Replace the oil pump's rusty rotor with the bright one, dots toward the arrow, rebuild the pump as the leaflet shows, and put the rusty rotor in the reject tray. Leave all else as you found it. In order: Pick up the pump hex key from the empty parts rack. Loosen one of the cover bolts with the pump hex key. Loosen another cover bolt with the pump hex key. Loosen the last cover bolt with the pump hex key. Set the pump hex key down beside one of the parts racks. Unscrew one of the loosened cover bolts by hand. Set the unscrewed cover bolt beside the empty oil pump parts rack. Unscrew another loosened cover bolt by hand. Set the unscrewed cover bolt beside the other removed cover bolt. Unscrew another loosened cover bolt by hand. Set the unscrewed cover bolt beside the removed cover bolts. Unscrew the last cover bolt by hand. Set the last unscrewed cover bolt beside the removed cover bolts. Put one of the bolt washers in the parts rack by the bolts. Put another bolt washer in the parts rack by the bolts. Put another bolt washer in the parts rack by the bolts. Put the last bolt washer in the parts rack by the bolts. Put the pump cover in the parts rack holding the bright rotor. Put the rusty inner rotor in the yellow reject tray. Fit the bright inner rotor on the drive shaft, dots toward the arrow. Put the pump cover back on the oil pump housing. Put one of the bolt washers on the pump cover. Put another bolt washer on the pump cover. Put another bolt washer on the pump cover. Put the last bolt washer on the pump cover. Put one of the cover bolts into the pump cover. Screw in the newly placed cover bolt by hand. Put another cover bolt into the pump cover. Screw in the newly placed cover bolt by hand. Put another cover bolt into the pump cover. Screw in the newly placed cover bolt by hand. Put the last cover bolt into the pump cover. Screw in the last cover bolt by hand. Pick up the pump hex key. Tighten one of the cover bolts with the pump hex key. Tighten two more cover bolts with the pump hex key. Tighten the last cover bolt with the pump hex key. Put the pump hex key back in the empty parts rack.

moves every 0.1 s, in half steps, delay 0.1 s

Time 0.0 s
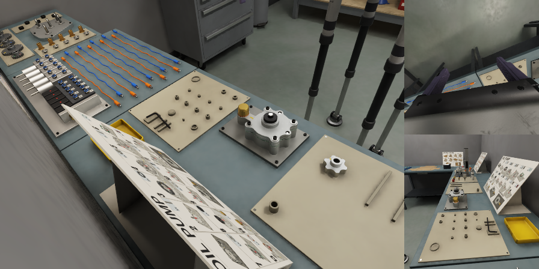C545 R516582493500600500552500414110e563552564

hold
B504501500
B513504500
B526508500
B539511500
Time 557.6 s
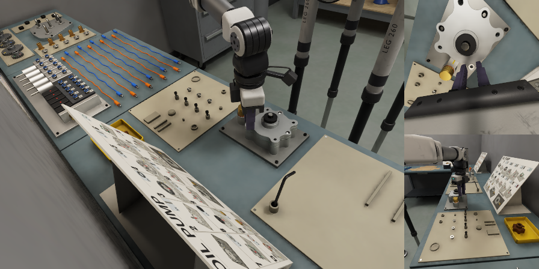C545 R516619375499600500502500400022e491554461

R498484502
R496470508500500498500
R487472526
R474486549e512502558
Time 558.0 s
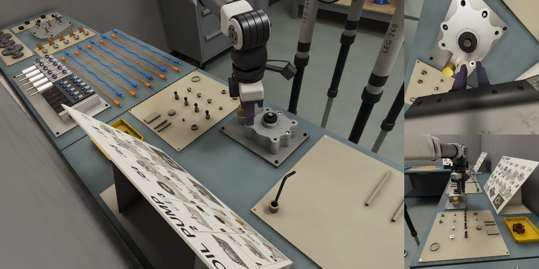C545 R516615376500600500502500400022e491552463

R460494567
R453500576
R453502576
R455510574
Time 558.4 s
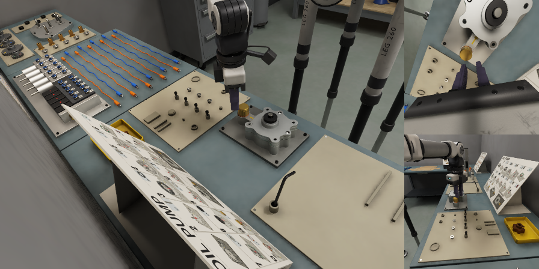C545 R507614391500600500502500400022e495553479

R455516574
R455520574
R455520574
R457522570
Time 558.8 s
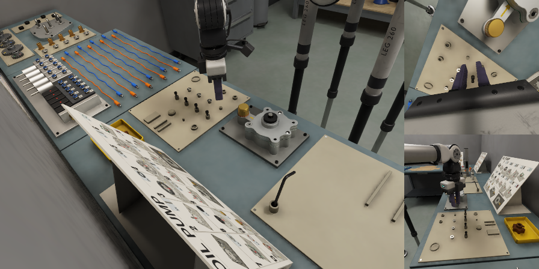C545 R497618407500600500502500400022e502555496

R466532553
R477540535
R489540516
R494534504
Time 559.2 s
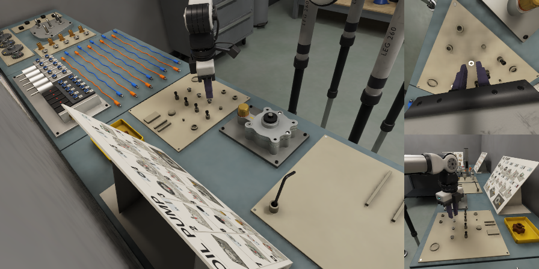C545 R490625418500600500502500400022e508558506

R498520500
hold
hold
hold
R500502498
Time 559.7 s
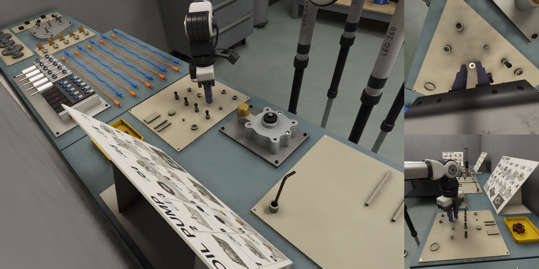C545 R490629418500600500502500400022e508561506

R500506498
R500506498
R500504498
R500504498
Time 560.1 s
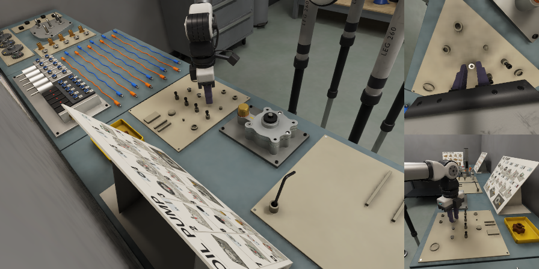C545 R490629417500600500502500400022e508561506

R500504500
hold
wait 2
R500502500500500500497
hold
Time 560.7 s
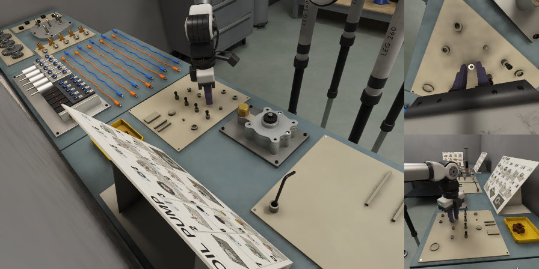C545 R490630417500600500502500400022e508561505

R500502498
R500500498500500500497
R500500500
R500500500500500500497
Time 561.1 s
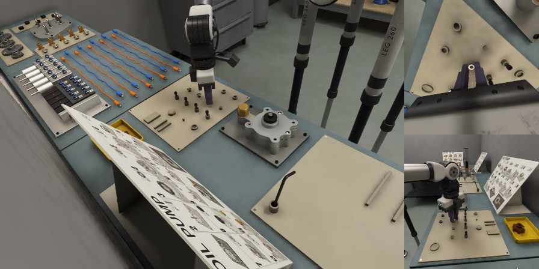C545 R490630417500600500502500400016e507562505

hold
R500500500500500500497
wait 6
R500482500
R502462498
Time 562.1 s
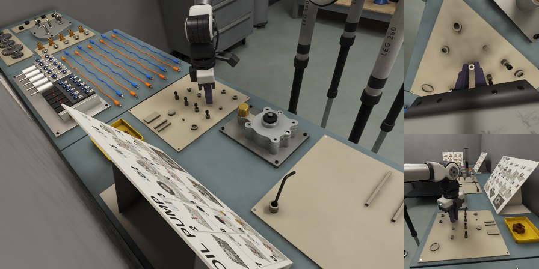C545 R490630417500600500502500400014e508561505

R510450488
R517446473
R528456449e472484459
R540468431
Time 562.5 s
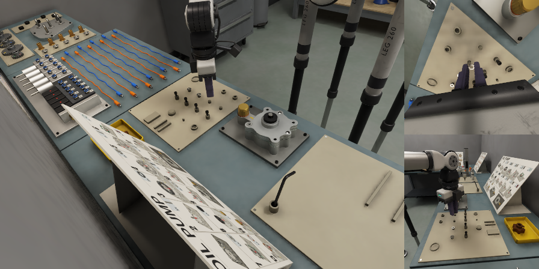C545 R492620414500600500502500400014e507556503

R543476420
R545478420
R549482422
R549488424
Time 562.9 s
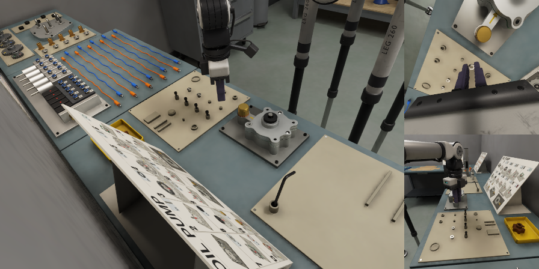C545 R501614398500600500502500400014e498553488

R547494422
R545500422
R547502424
R549500426
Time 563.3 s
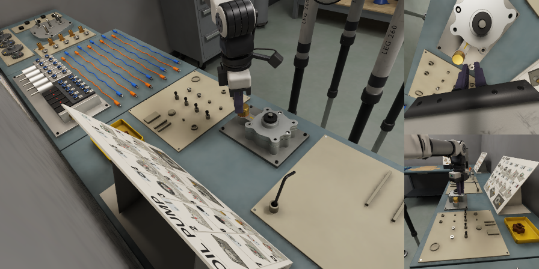C545 R512613381500600501502501400014e492551469

R555500430
R562502436
R558508446
R545516458
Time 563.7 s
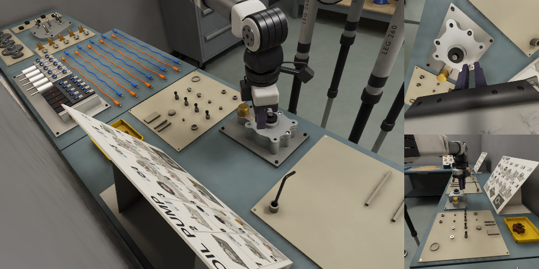C545 R524613366500600501502501400014e491550450

R525526479
R508530494
R500520500
hold
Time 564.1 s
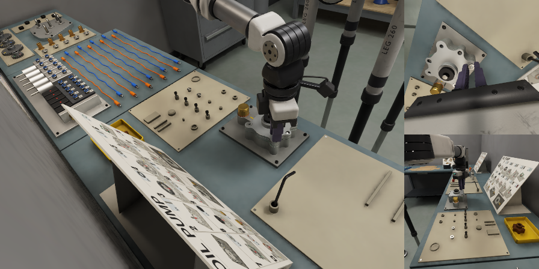C545 R530618360500600501502501400014e491552442

hold
hold
R500502500
hold
R498502500
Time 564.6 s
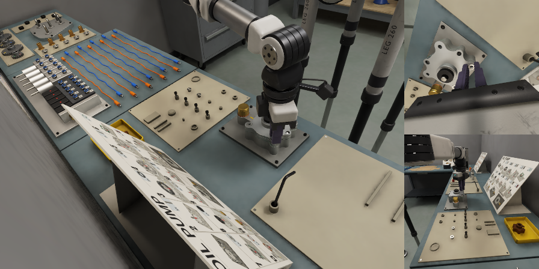C545 R530619360500600500502500400014e491553442

hold
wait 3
R500500500500500500508
hold
hold
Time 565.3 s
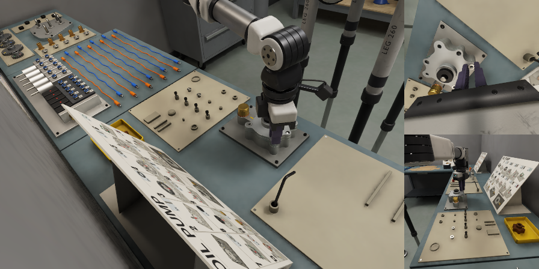C545 R530619360500600500502500400015e491553442

hold
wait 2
R502484500
R500466504
R487462520
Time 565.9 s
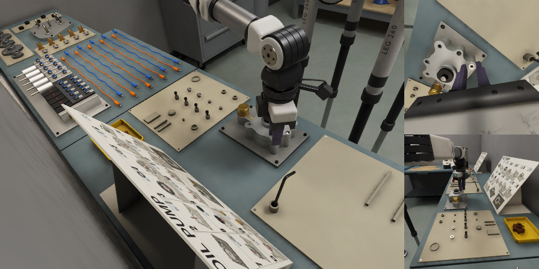C545 R530618360500600500502500400022e491552442

R469470539
R454484558
R447496570
R443502574e507512596
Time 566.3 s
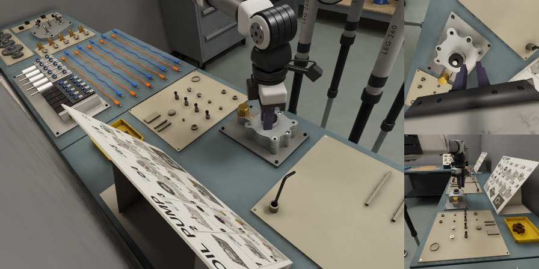C545 R524612368500600500502500400022e491549453

R441504574
R443506576
R445506578
R447508578
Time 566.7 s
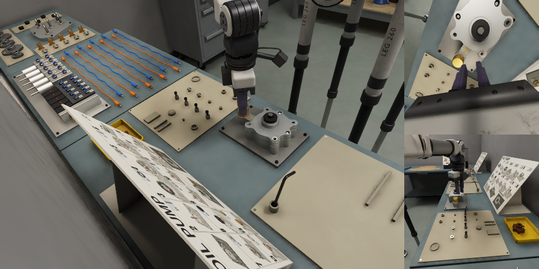C545 R511612385500600500502500400022e493552474

R445508576
R445510574
R445510574
R445510576
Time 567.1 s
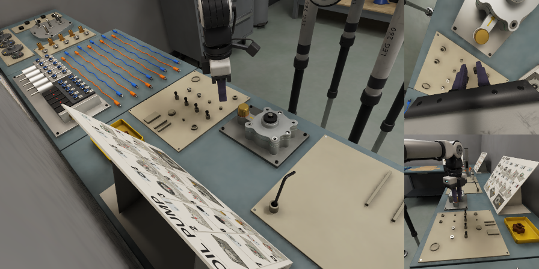C545 R499614401500600500502500400022e500554492

R445512576
R449520576
R453528572
R464536555
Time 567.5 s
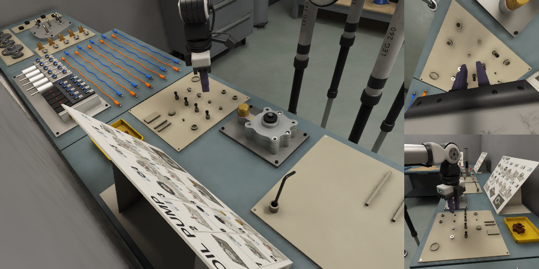C545 R487617418500600500502500400022e509556506

R475542537
R489542518
R496536504
R500520500
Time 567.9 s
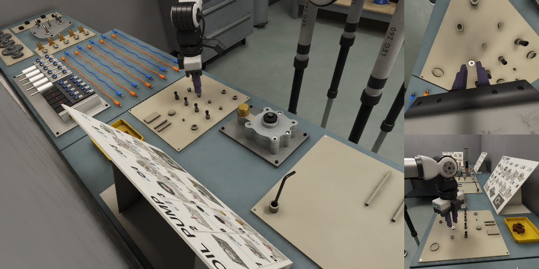C545 R482626427500600500502500400022e513560512

R500508500
R500500500
hold
hold
hold
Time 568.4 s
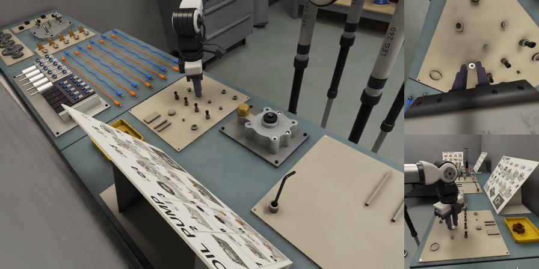C545 R482629427500600500502500400022e512562511

R500502500
R500506500
R500506498
R500506498
R500506500
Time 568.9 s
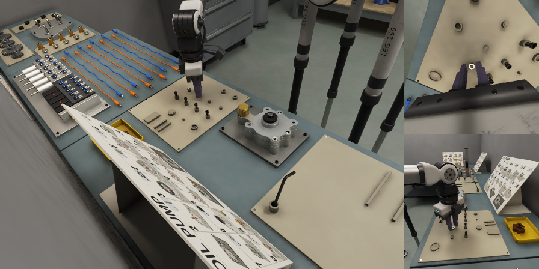C545 R482630427500600500502500400022e512562511

hold
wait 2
R500502500500500500497
hold
hold
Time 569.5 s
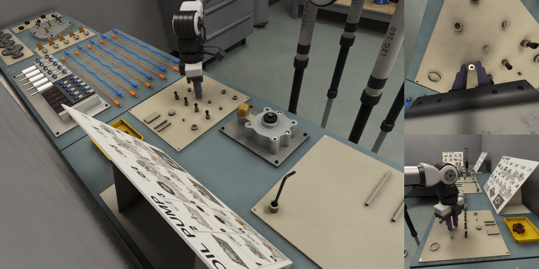C545 R482630427500600500502500400022e512563511

hold
R500500500500500500497
hold
R500500500500500500497
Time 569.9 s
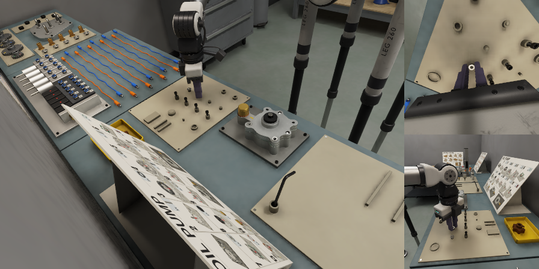C545 R482630427500600500502500400016e512563511

hold
R500500500500500500497
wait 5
R500484498
R500464496
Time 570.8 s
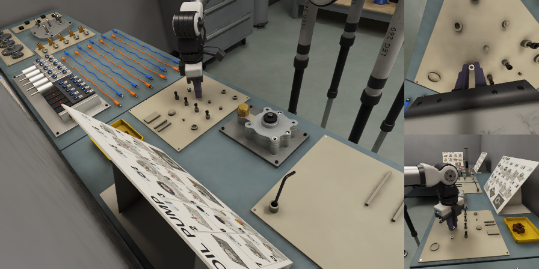C545 R482630427500600500502500400014e512563511

R508450492
R519448485
R539458471e489484486
R556470456
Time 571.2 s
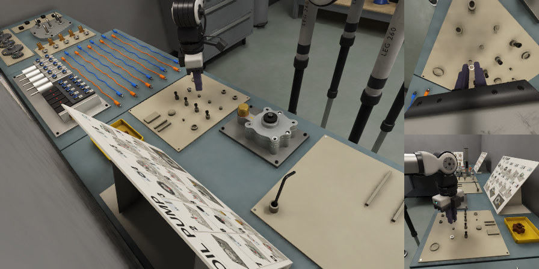C545 R484621425500600500502500400014e512558511

R566480450500498500500
R566482450
R566480450500500500500
R568480449
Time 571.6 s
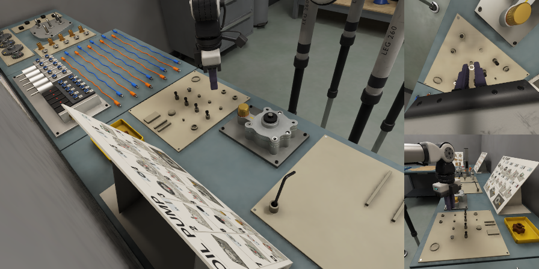C545 R497615415499600500503500400014e507555504

R566482450
R566486448
R566492446
R568496445
